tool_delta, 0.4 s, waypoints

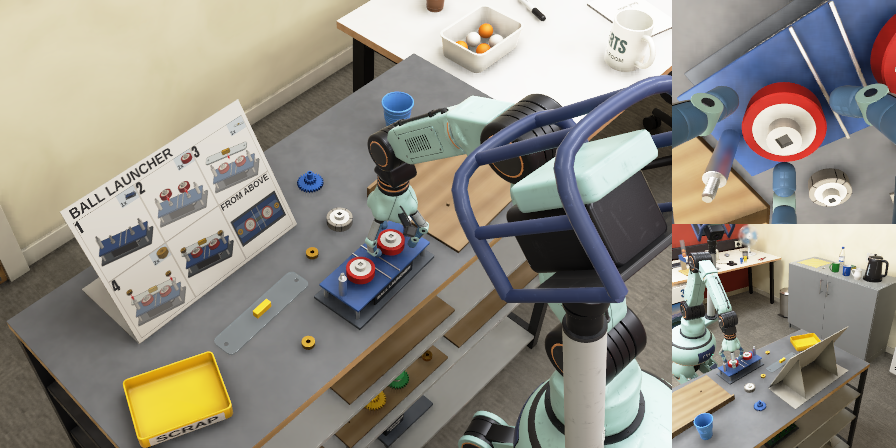R 86 1287 1111, 0 100 -1, -98 0 20, 67, tips 0 -41 146, 36 21 146, -36 21 146. Base. Camera 1367, -1 75 67, 100 2 0

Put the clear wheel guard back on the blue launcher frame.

R520527450500500506484t500511500i490494500m510494500 B500500500
